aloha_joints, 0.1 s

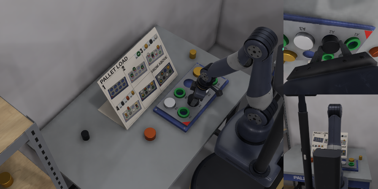R joints -3 18 126 13 23 -33, 367 34 64, 22 10 -97, -42 91 0, 55. Torso joints 520. Base. Camera -164 996 1616, 39 -43 -81, -77 -63 -4
[-0.045, 0.314, 2.200, 0.227, 0.404, -0.583, 0.50, 0.520, 0.000, 0.000, 0.000]

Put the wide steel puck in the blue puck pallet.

[-0.047, 0.316, 2.201, 0.229, 0.400, -0.584, 0.33, 0.520, 0.000, 0.000, 0.000]
